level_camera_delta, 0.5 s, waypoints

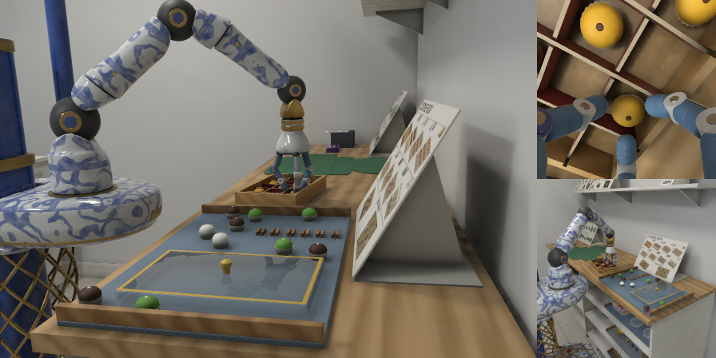R 59 263 1240, 0 100 0, 92 0 -39, 37, tips 0 -26 146, 23 13 147, -22 13 146. Base. Camera 307, -1 19 98, 100 4 0

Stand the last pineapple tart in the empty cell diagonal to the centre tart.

R500472501500500500499t500500500i500500500m500500500 B500500500
